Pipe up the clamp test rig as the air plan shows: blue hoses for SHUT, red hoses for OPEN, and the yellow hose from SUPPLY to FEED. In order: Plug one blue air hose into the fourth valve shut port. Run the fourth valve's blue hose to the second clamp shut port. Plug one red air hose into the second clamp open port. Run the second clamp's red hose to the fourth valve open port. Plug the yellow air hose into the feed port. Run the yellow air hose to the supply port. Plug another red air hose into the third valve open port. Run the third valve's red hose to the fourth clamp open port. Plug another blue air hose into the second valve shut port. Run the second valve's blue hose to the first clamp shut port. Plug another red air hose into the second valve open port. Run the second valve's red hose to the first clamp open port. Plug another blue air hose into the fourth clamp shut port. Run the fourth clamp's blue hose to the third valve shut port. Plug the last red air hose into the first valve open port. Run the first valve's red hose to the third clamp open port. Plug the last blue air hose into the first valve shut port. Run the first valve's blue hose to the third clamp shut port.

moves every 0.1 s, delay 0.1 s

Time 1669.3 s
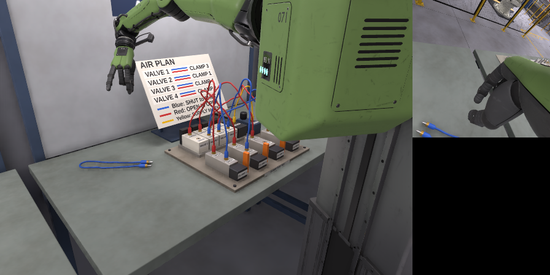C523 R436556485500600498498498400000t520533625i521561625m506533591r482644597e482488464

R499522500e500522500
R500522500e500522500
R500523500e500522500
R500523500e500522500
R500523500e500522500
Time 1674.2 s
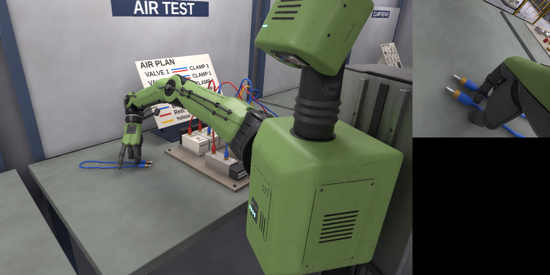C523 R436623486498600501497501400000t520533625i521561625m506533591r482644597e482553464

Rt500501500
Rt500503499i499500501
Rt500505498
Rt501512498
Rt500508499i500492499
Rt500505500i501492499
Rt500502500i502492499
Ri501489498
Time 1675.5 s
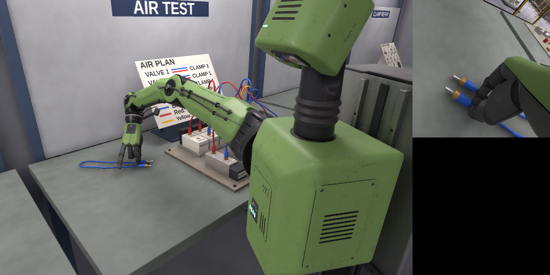C523 R435623486498600501498501400000t522538625i523555626m506533591r482644597e482553464

hold
Rt498505499
Ri497487495
hold
hold
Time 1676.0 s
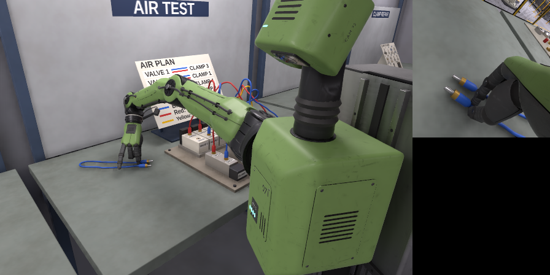C523 R435623486498600501498501400000t522538625i524554626m506533591r482644597e482553464

Ri497487495
hold
hold
Ri497487495
hold
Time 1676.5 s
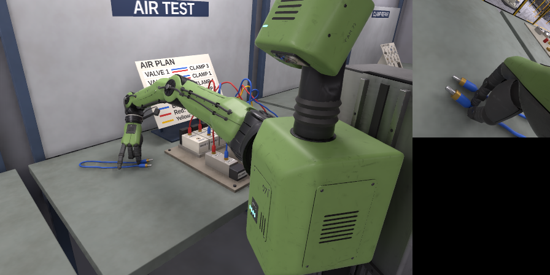C523 R436623486498600502498501400000t522537625i524553626m506533591r482644597e482553464

hold
Ri497487495
hold
R501501501500501499500
R502501501500502498500
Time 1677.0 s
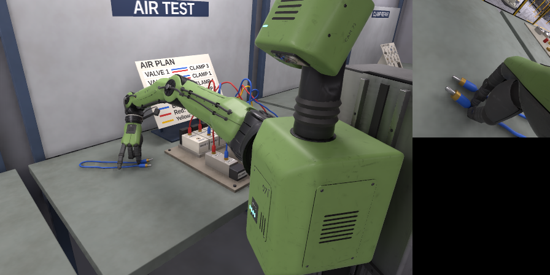C523 R436623486498600502498501400000t522536625i524553626m506533591r482644597e482553464

R503500501500503497500
R504500501499504497500
R505499501499505496500
R505499500499505496500
R504499500499505496500
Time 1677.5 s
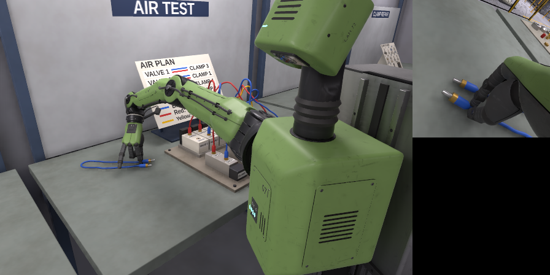C523 R437623487504600501491501400000t522536625i524551626m506533591r482644597e483553465

R504499499499505496500
R505499499499505495500i497489495
R505499499499504495500
R505499499499504496500
R505499499498505496500
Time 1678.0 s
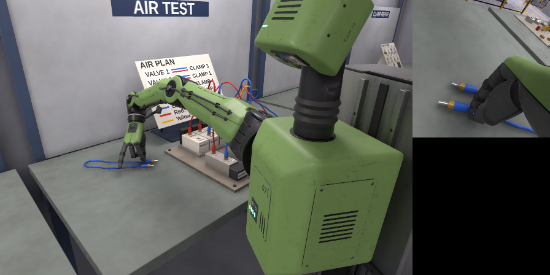C523 R440622486512599498482500402000t520535626i524547624m506533591r482644597e483554465

R505499499498505496500
R505499499499504496500
R505499498499504495500
R506499498498504495500
R506499499498504496500
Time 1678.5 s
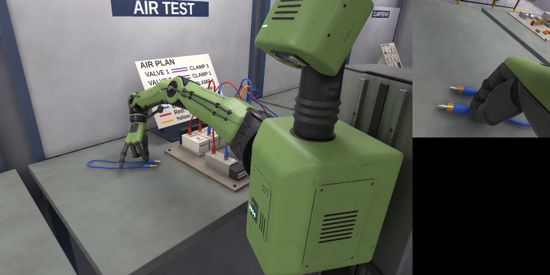C523 R443622486520598494474499403000t520535626i524547624m506533591r482644597e484554466

R506499499498505496500
R505499499499505495500
R505499498499504495500
R506499498498504496500
R506499499498504496500
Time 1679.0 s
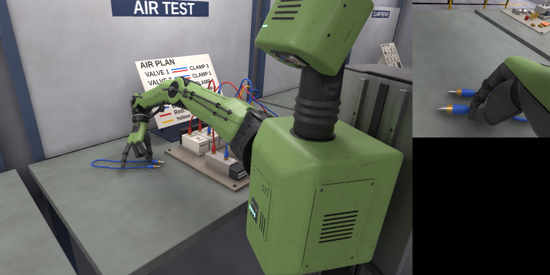C523 R446622485527596489466499406000t520535626i524547624m506533591r482644597e485555466

R506499499498504495500
R506499498498504495500
R506499498498504495500
R507499497498503495500
R507499497498503495500
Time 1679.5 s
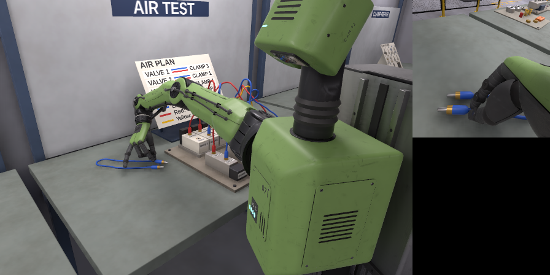C523 R450621484535592483458499409000t520535626i524547624m506533591r482644597e486555467

R506499497498503495500
R506499496497503495500
R506500496497503495500
R506500496497502496500
R506499496497502496500
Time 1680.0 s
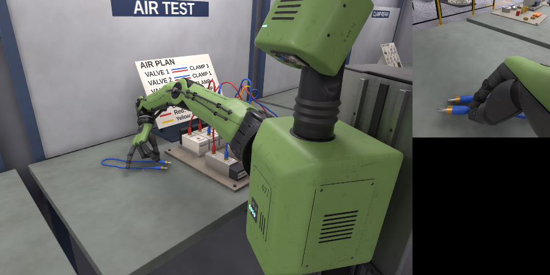C523 R454621482542588477453499412000t519535626i524547624m506533591r482644597e487556468

R506499497498502496500
R505499497498502496500
R504499497498501497500
R503499498499501498500
hold
